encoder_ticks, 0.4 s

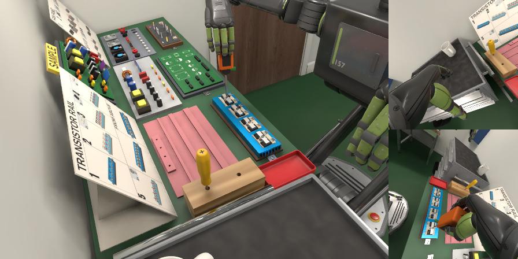R joints 106 69 -71 110 120 -84 -14, 381 -232 1030, -2 2 -100, 43 90 0, 36, tips 15 21 124, 22 72 125, 5 72 125, -12 69 121, -28 68 110. L joints 102 50 -46 98 76 -115 38, 458 288 1124, 0 0 -100, -100 0 0, 96, tips 15 12 123, 21 -106 124, 4 -106 125, -13 -107 122, -28 -104 102. Torso joints 275. Base. Camera 814 425 1431, -30 -67 -68, -87 49 -10
3252,2828,1241,3297,3418,1097,1887,36,15,21,124,22,72,125,5,72,125,-12,69,121,-28,68,110,3207,2619,1521,3159,2915,740,2485,96,15,12,123,21,-106,124,4,-106,125,-13,-107,122,-28,-104,102,275,0,0,2048

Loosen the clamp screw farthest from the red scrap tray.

3246,2831,1240,3305,3414,1104,1888,21,17,61,108,21,48,118,5,59,121,-11,62,120,-28,68,110,3207,2620,1521,3160,2915,740,2485,96,15,12,123,21,-106,124,4,-106,125,-13,-107,122,-28,-104,102,275,0,0,2048
